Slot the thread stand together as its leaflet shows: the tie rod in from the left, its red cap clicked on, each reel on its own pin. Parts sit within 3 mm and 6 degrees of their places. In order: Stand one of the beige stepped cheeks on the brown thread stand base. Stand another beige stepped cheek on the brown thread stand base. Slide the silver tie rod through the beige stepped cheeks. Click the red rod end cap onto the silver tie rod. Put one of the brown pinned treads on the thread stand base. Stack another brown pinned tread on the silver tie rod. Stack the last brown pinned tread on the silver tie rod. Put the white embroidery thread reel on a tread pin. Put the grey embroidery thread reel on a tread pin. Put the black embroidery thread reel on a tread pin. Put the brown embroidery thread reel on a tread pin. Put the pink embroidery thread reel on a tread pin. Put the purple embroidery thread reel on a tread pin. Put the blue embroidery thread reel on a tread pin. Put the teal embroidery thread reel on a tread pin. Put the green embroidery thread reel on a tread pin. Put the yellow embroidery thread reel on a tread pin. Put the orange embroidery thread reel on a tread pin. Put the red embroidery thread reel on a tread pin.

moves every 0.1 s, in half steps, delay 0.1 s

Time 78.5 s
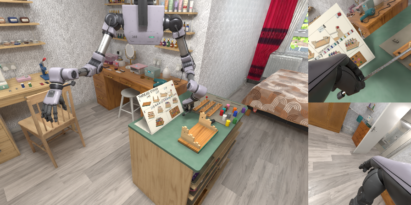C530 R368626432500600500496500400096t515488623i526605624m505606625r484606622l460602603e393588534 L569670513511599493574487434002t515463624i521445626m505445625r488457555l472460551e572595573

B540462509
B544459509
B547456510
B549454510
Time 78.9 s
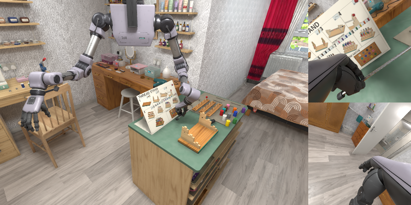C530 R355626412500600500498500400096t515488623i526605624m505606625r484606622l460602603e377588516 L553670498512599493575487436002t516463624i521445626m505445625r488457555l472460551e555595560

B549454511
B546457510
B545458510
B542461509
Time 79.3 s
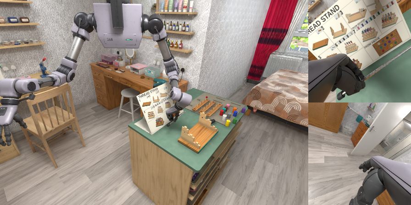C530 R339626388500600500501500400096t515488623i526605624m505606625r484606622l460602603e359588492 L535670480512599494577487438002t516463624i521445626m505445625r488457555l472460551e535596542

Li499512495m500506497 B536466508
B530471506
B523478505
B516484504
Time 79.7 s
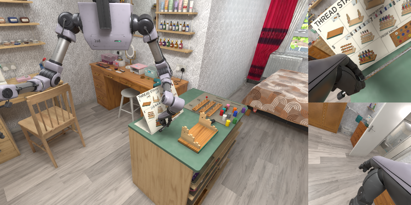C530 R328626370500600500504500400096t515488623i526605624m505606625r484606622l460602603e345588474 L522670467512599494579487440002t516463624i521446626m505445625r488457555l472460551e520596527

B508492502
hold
hold
hold
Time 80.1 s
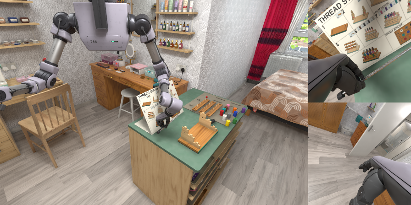C530 R327626366500600500504500400096t515488623i526605624m505606625r484606622l460602603e341588469 L520670464512599494579487440002t516463624i521446626m505445625r488457555l472460551e516596523

hold
L500500496
L497498480
L491498458500502498500
